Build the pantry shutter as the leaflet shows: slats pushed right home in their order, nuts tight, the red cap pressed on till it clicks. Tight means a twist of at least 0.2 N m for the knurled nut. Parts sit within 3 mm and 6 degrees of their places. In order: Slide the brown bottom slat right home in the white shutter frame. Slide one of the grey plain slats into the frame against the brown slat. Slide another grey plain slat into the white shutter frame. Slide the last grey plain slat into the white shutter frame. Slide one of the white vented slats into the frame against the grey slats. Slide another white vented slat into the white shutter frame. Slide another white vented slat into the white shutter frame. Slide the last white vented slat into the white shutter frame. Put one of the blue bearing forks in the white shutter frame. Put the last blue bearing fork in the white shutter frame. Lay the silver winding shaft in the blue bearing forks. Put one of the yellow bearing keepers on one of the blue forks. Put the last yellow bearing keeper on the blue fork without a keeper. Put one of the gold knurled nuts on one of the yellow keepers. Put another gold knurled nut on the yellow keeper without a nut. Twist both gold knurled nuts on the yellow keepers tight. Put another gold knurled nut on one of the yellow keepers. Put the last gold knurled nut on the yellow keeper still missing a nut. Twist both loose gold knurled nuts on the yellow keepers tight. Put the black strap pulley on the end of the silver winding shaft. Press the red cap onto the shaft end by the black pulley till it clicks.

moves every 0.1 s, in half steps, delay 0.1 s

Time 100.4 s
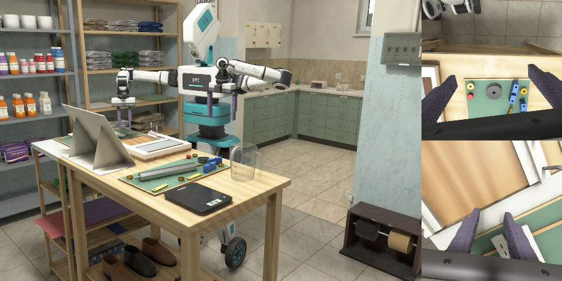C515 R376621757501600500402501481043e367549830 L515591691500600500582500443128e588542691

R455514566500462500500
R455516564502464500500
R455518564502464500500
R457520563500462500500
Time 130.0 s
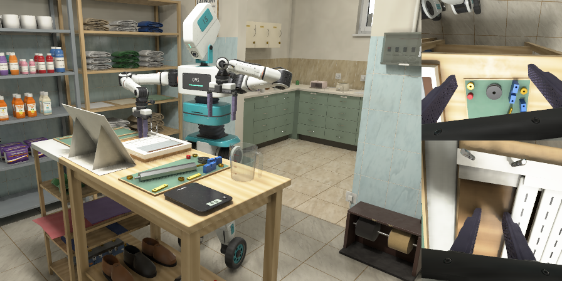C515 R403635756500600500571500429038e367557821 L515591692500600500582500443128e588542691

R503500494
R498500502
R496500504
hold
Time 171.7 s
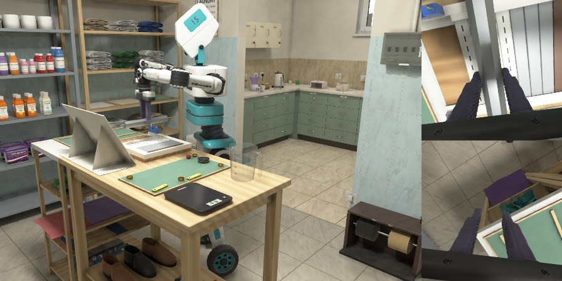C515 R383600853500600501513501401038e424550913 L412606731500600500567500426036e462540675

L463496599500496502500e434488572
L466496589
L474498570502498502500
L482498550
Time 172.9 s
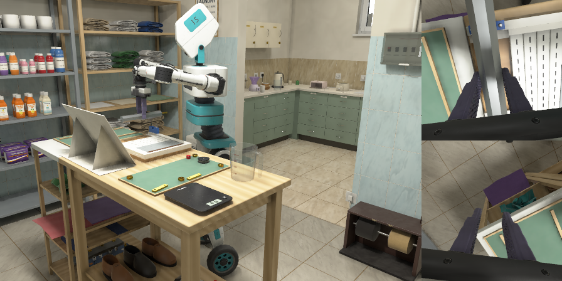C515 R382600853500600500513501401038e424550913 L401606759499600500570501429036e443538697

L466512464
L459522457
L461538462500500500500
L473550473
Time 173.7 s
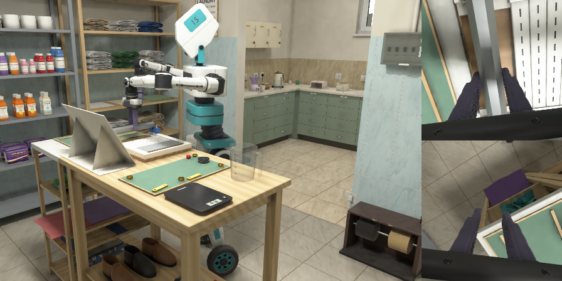C515 R383600853500600501513501401038e424550913 L391621749500600500570500429036e443546695

L500528500
L500526500500500500514
L502516502500500500508
hold
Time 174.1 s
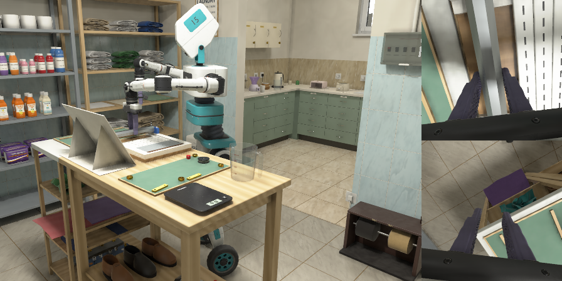C515 R383600853500600501513501401038e424550913 L391627749500600500570500429036e442549695

hold
hold
hold
hold
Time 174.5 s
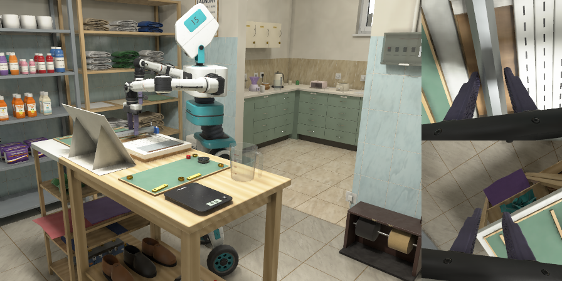C515 R383600853500600501513501401038e424550913 L391627749500600500570500429044e442549695

hold
hold
L500484500
L500466498
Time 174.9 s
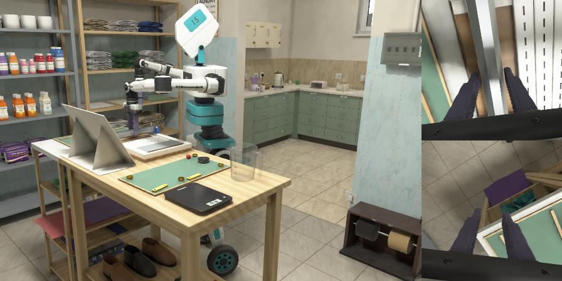C515 R383600853500600501513501401038e424550913 L391627749500600500570500429044e442549695

L502456496500502500500
L507456491500506500500
L517458476500512500500
L531462456500516500500
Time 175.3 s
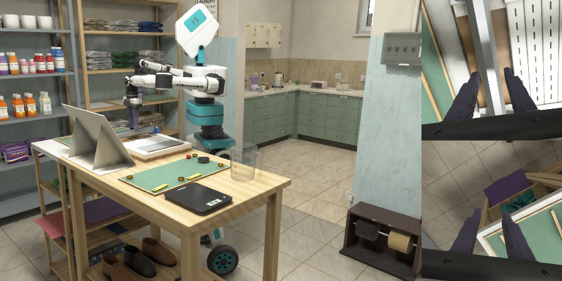C515 R382600853500600500513501401038e424550913 L392617747499600500568500426044e444546694

L545468434500520498500e551482440
L555474419500524498500e565484432
L562484410500526498500e574496429
L564488408500526498540e584502430
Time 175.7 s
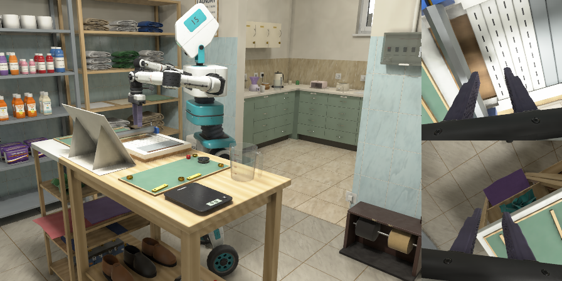C515 R383600853500600500513500401038e424550913 L404610729499600500553500415044e459542677

L564492408500528498540e587504437
L564496410500528498540
L564498408500526498540
L564500408500526498540
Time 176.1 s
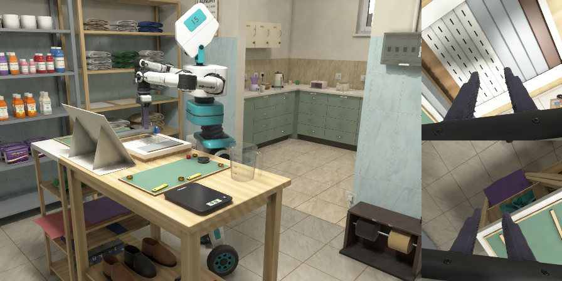C515 R383600853500600500513500401038e424549913 L416609712499600501536501407050e474543667

L564502408498526498527
L564504408498528498500
L564506410500528498500
L562508410500526500500
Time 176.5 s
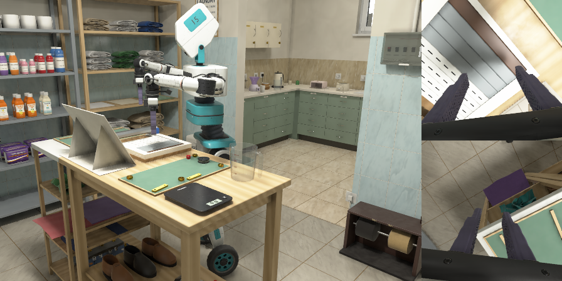C515 R383600853500600500513500401038e424549913 L432610689500600501514501401088e501549659

L562510408498526500500
L564512408498526498500
L564512408500528498500
L562514408500528498500
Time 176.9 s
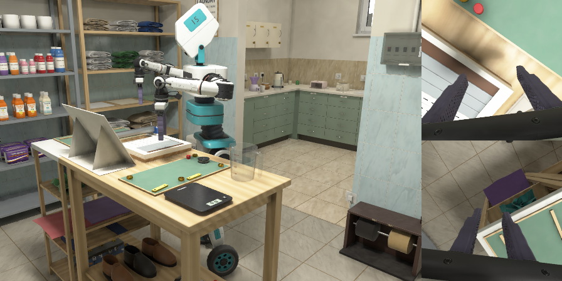C515 R383600853500600500513500401038e424549913 L444612672499600501496501400088e516552659

L562516410498526500500
L562518410498526500500
L562520410498528500500
L562520410498528498500e540512515
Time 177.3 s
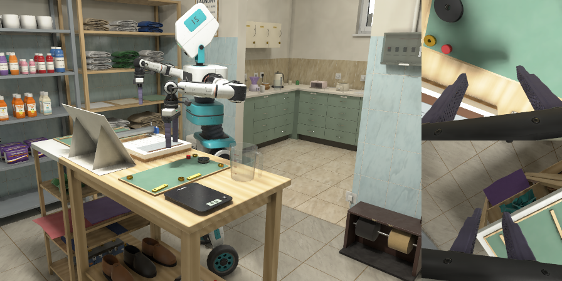C515 R383600853500600500513500401038e424549913 L458616652499600501476501403088e531554662

Re496506498 L562522410498528498500e532514512
L562522410500526500500e525508511
L560524410500526500500e517502508
L560528412498528500500e511504505
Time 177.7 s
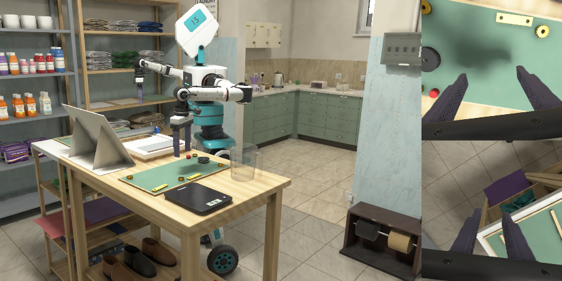C515 R383600853500600500513500401038e424550913 L473621630500600502454502411088e539556665

L557526417498526500500
L551522423498524500500
L541518439498518498500
L529514456496514498500
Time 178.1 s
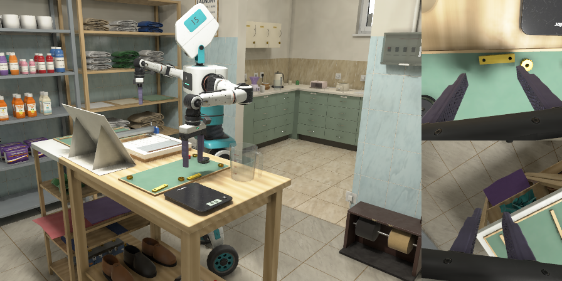C515 R383600853500600500513501401038e424550913 L484626615500600502441501419088e539557665

L515508476
L505502491498502500500
hold
L498500500
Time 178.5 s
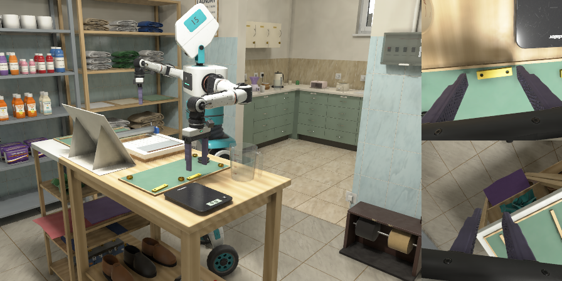C515 R383600853500600500513501401038e424550913 L487627610500600501437501422088e538556665

hold
hold
L498512498
L498526496500502500500
L498538496
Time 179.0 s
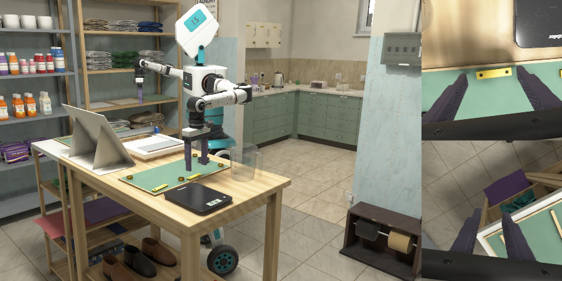C515 R383600853500600500513501401038e424550913 L487628610500600500437500422088e538556665

L498546498
L498542500
L500530500
L502516500
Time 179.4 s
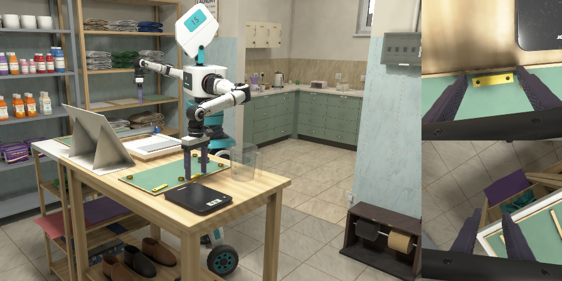C515 R383600853500600501513501401038e424550913 L486637610500600501436501423088e536556664

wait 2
L500500500500500500479
hold
L498500500
hold
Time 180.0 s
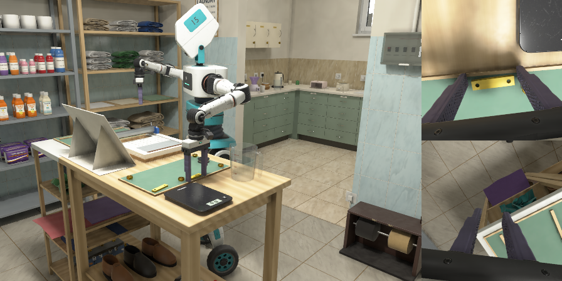C515 R383600853500600501513501401038e424550913 L487639610500600501436500423088e536556664

hold
hold
hold
hold
L500486500500500500490
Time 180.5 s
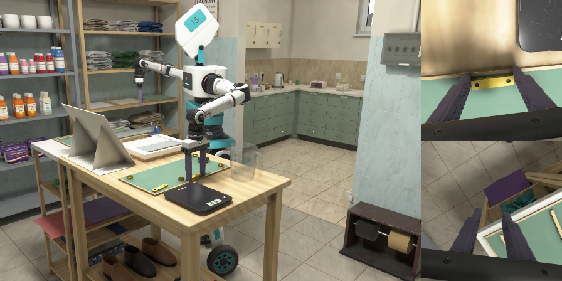C515 R383600853500600501513501401038e424550913 L486639610500600501436500423075e536556664

L500470502
L499456506500494500500
L493450513500488500500
L482452532500480500500
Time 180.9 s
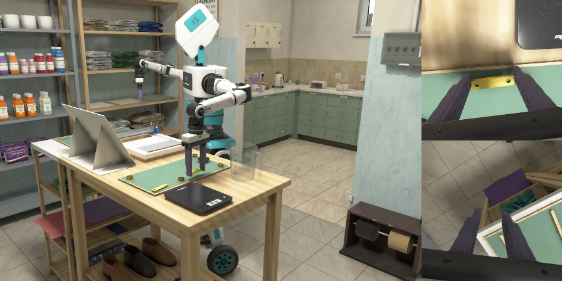C515 R383600853500600501513501401038e424550913 L486632611500600500439500421075e537556664

L472454552500472500500
L464458569500466500500e511506507
L459462577502464500500e506506503
L457468582502464500500e500502500
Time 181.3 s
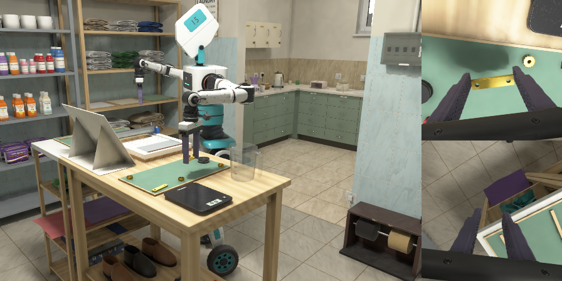C515 R383600853500600501513501401038e424550913 L479622623500600499458499409075e541557666

L455474584502462500500e496502498
L455476584502462500500
L455478584504464500500
L454480586504464502500
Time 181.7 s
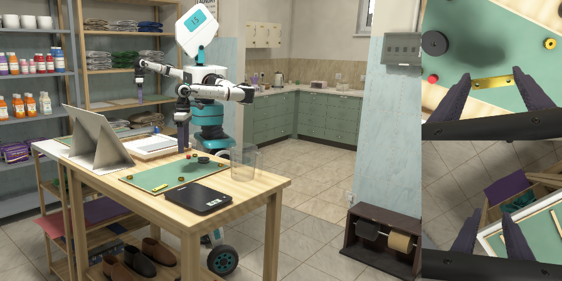C515 R383600853500600501513501401038e424550913 L470616641500600499485499401075e541557666

L454482586502462502500
L454484586502462500500
L453486584502464500500
L453486584502464500500
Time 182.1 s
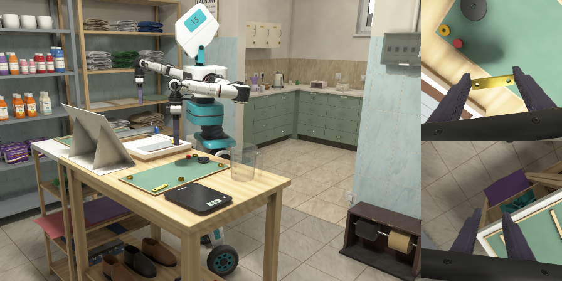C515 R383600853500600501513501401038e424550913 L458612662500600499516499401075e533555663

L456486586502462500500
L454488586502462502500
L454490586502462502500e439484491
L454490586502462500500e430478490
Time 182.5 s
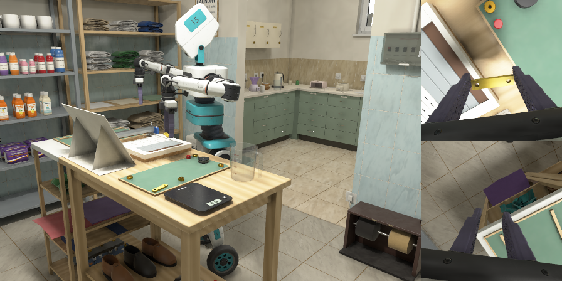C515 R383600853500600501513501401038e424550913 L450610678500600500540500408075e523553660

L453490584502464502500e425478495
L454494586502464502500e421478499
L456494586502462500500
L454494586500462500500
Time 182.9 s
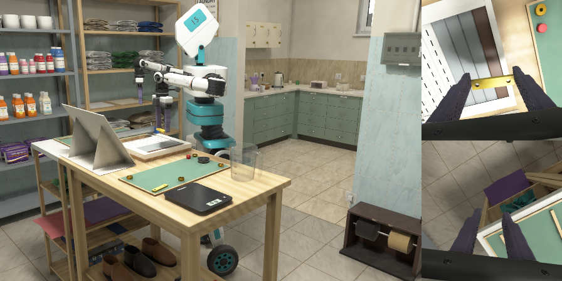C515 R383600853500600501513501401038e424550913 L440608697500600500564500423075e507548659

L454494586500462502500
L454496586502462502500
L453496584502464502500
L453498584502464502500e414476538
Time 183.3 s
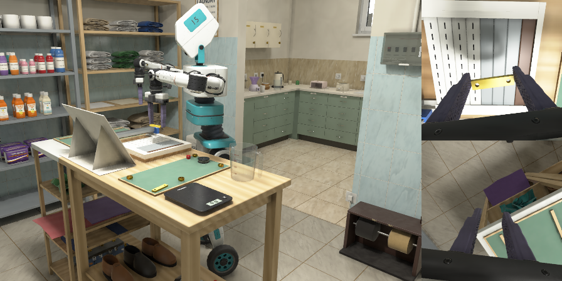C515 R383600853500600501513501401038e424550913 L429607716500600500583500444075e486544663

L453498584500464502500
L457498580500466502500
L462500573502468502500
L471500558502474502500
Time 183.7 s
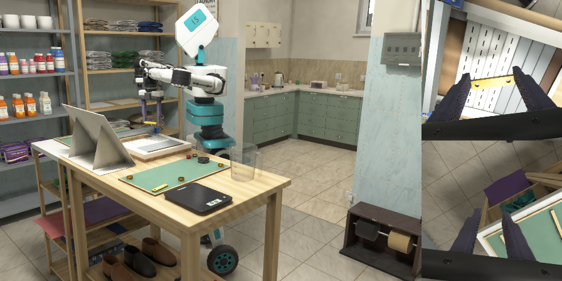C515 R382600853500600501513501401038e424550913 L419606735500600499596500471075e463539675

L479500541502482502500
L488500521
L495500507500498500500
hold
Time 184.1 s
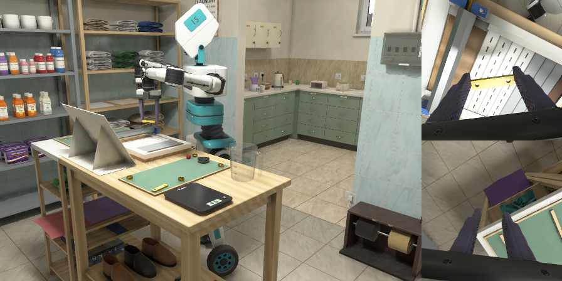C515 R383600853500600501513501401038e424550913 L416606741499600500598501478075e458539679

hold
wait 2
B500500498
B500500492
B500500483
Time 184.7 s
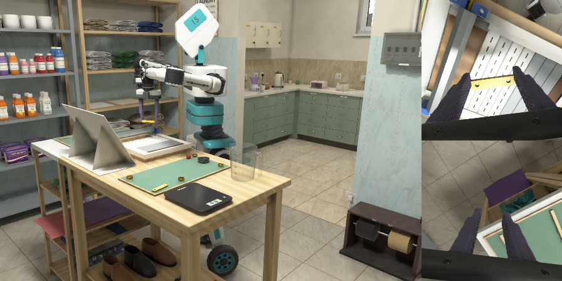C515 R383600853500600501513501401038e424550913 L415606741499600500598500478075e458538679

B500500474
R500500502 B500500466
B500500458
B500500450
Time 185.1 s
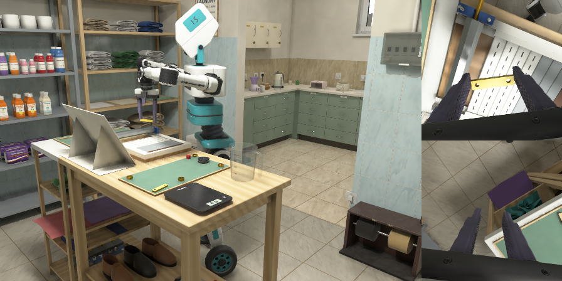C515 R387600862500600501506501400038e433550919 L412606748500600500596500471075e449538683

B500500443
R502500502 L500500502 B500500437
B500500432
B500500428
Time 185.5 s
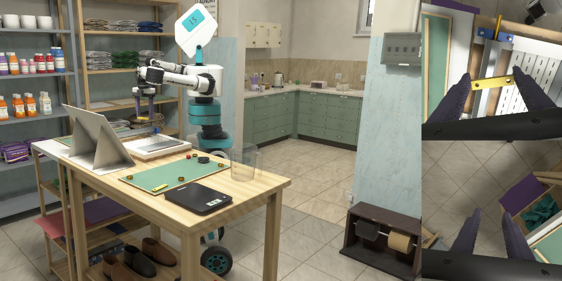C515 R400600880500600501489501401038e455550929 L404606764500600500589500455075e430538693

B500500424
B500500421
B500500420
B500500419
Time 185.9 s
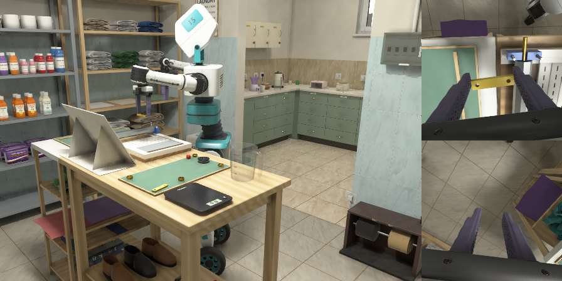C515 R422600901500600501466500406038e486550936 L399606787500600500577500436075e408538712

B500500419
B500500421
B500500423
R500500500 B500500426
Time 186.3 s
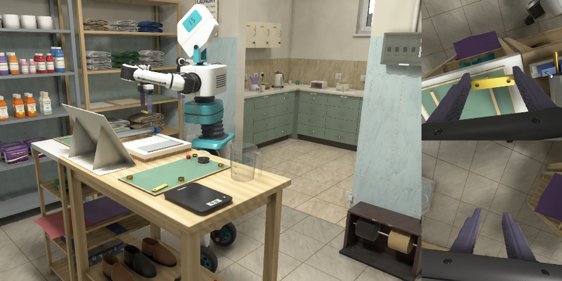C515 R449600918500600501444500417038e521550935 L400606812500600500559500419075e390538737

B500500431
B500500436
B500500442
B500500448
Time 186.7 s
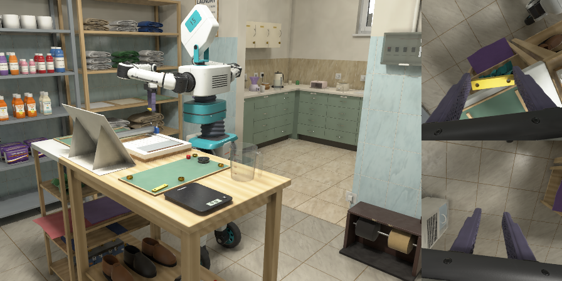C515 R476600926500600501428500431038e549550928 L405606833499600500540500408075e380538762

B500500455
R498500500 B500500463
B500500472
B500500481
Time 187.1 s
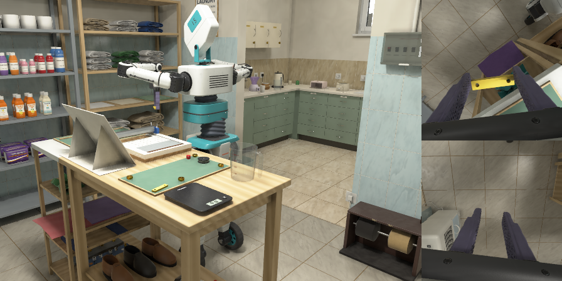C515 R496600928500600501418500442038e569550918 L412606847499600500526500403075e376538782

L498500498 B500500489
R498500498 B497500496
B485500500
B469500501
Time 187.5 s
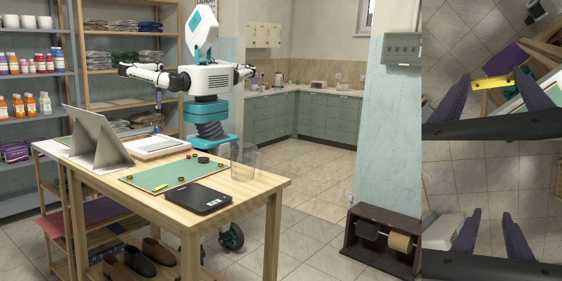C515 R500601928500600500417500445038e572550917 L413606849500600500523500403075e376538784

B456500501
B451500500
B453500500
B462500500
